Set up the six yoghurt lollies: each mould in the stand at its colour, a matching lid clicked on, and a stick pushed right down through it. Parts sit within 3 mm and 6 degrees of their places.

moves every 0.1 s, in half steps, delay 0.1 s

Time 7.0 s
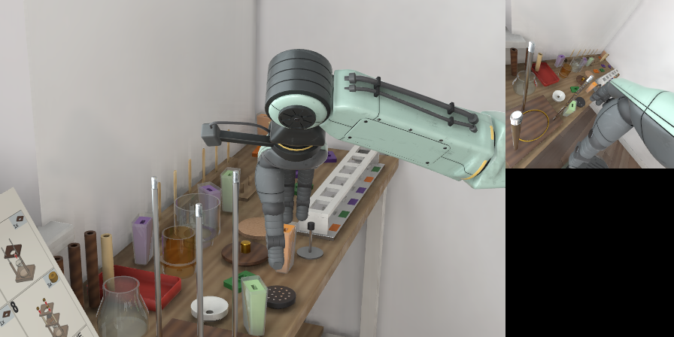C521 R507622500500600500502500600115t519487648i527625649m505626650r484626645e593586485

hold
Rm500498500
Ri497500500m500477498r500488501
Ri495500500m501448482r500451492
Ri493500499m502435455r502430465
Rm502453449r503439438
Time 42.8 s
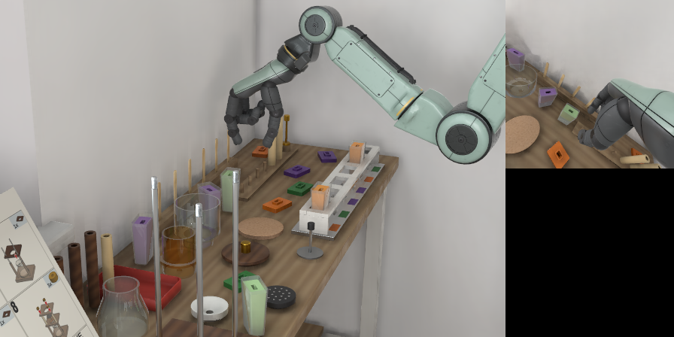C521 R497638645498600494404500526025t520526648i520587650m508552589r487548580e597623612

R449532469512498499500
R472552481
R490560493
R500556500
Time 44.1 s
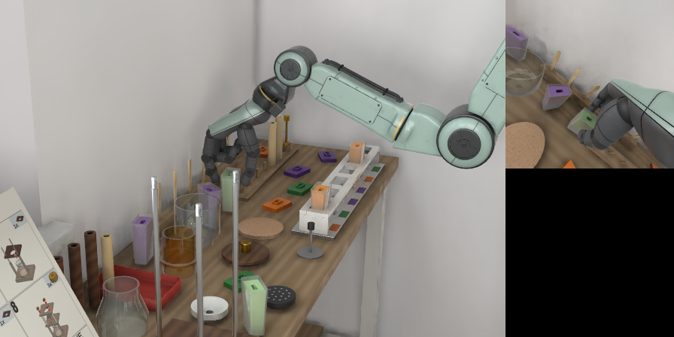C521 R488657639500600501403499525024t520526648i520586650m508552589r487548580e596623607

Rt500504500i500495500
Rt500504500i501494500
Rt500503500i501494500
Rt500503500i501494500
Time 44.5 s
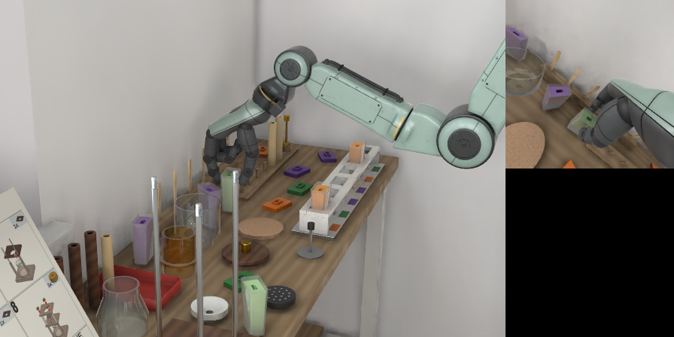C521 R488657640499600501403499525016t520531648i521579650m508552589r487548580e596623607

Rt499503500i500495500
Rt499504500i500495500
Rt500501500i500497499
Rt501507498i501492497m500500498r500500498
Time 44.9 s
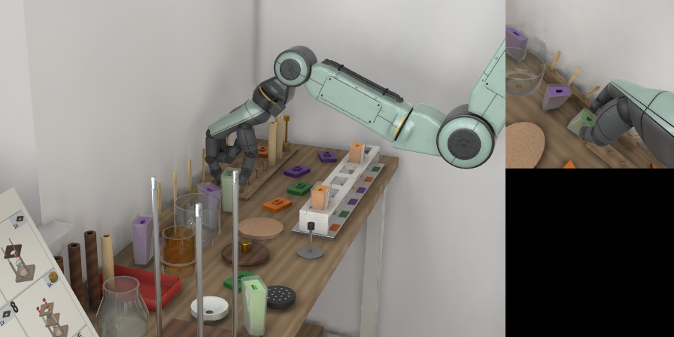C521 R488657639499600501403499525013t519532649i521576651m508552590r487548580e596623607

Rt502512497i502487496m500499496r500500496
Rt502515496i502486496
Rt501516496i502486496m500500496r500500496
Rm500500496r500500497
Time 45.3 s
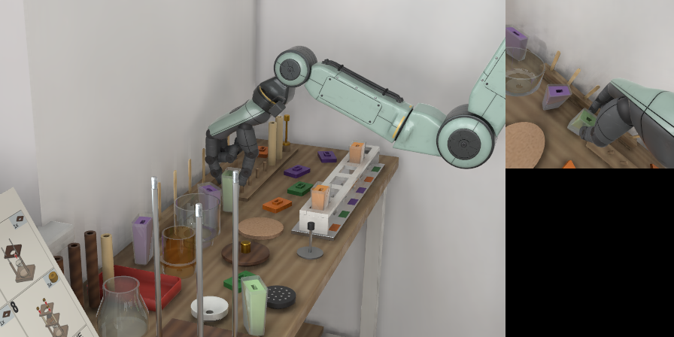C521 R488657640500600501403499525011t520533648i521574650m508552586r487548576e596623607

Ri502486496m500500496r500500497
Rt502515496m500500496r500501497
hold
R500492500m500500496r500501497
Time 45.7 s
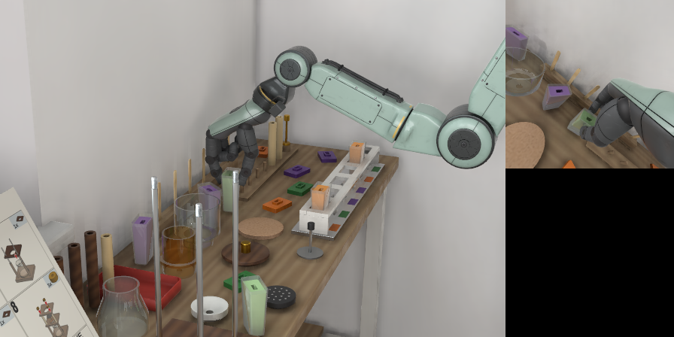C521 R488657640500600501403499525011t519534648i521575650m508552581r487549572e596623607

R498482501
R498468501m500501497r500501497
R502456499
R502442499
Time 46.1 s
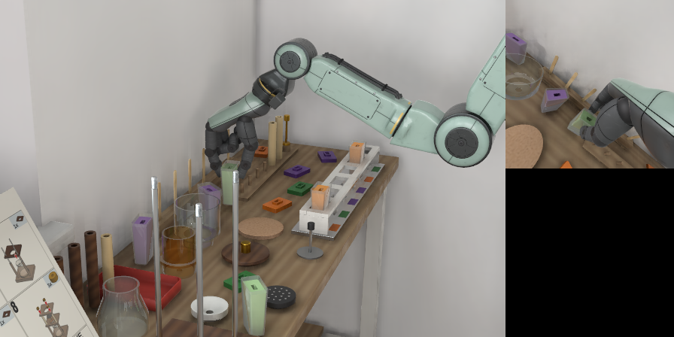C521 R488650639499600501403499525011t519534648i521575650m508553577r487550568e595623608

R500430500m500501498r500502499
R502424501
R510428505
R524442518
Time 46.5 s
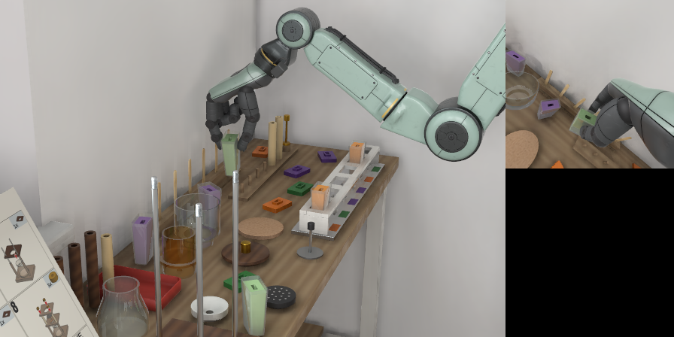C521 R489634640499600501403499525011t519534648i521575650m508554575r487552567e590620610

R542462531499502498500
R556480542
R561494545499502498500
R561500547500504500500
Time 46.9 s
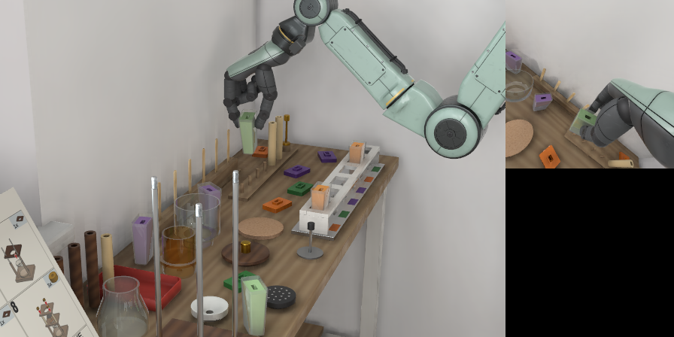C521 R499629647499600501404499526011t519534648i521575650m508554575r487552567e592621613

R559500547500504500500
R559500545
R561500547499502498500
R561502547499504498500
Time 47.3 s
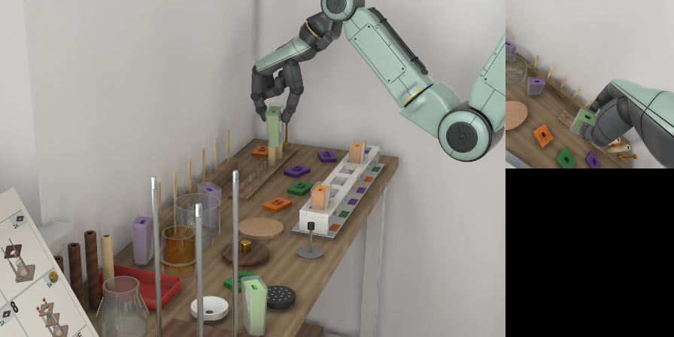C521 R514629659499600501404499529011t519534648i521575650m508554575r487552567e601624616

R561500545
R561500545499504498500
R560502543
R560502543
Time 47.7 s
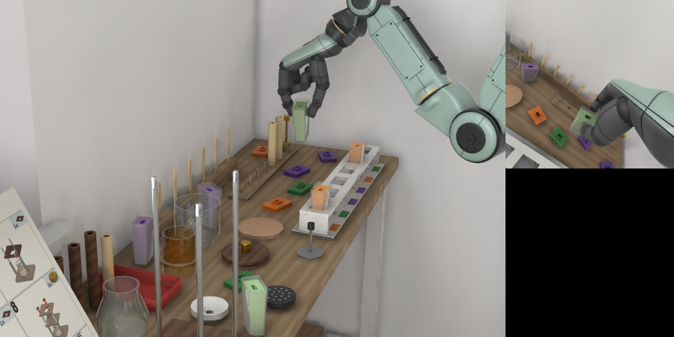C521 R526629668499600500405499531011t519534648i521575650m508554575r487552567e606625617

R561498545502504499500
R559498545
R559500545499502498500
R561500547499502498500
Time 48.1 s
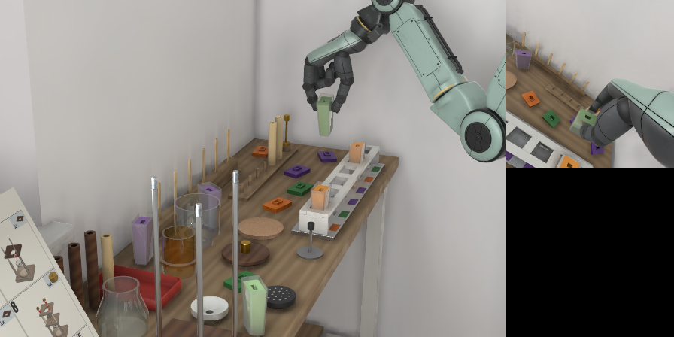C521 R539629678499600501406499533011t519534648i521575650m508554575r487552567e611625620

R561500547500504500500
R561500547500504500500
R561502545499504498500
R554514543
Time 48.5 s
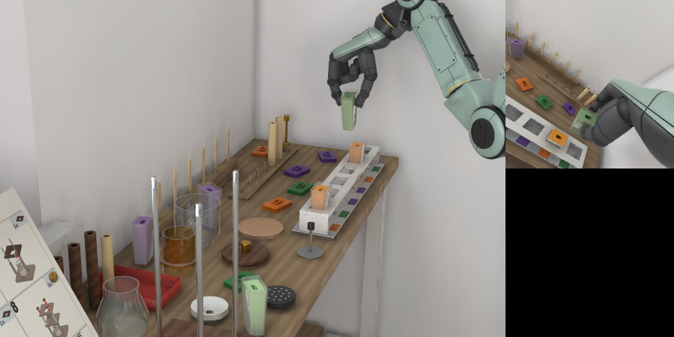C521 R555630690499600500407499536011t519534648i521575650m508554575r487552567e617625624

R546528537501502498500
R532540524
R515544508
R504538501
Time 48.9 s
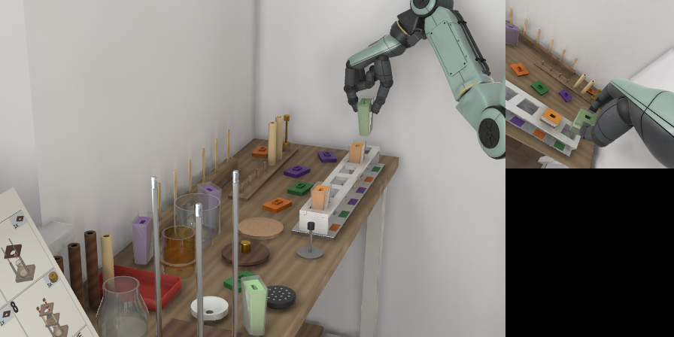C521 R562637696500600500407500536011t519534648i521575650m508554575r487552567e620626624

R500526500
R500514500
R500506500
hold
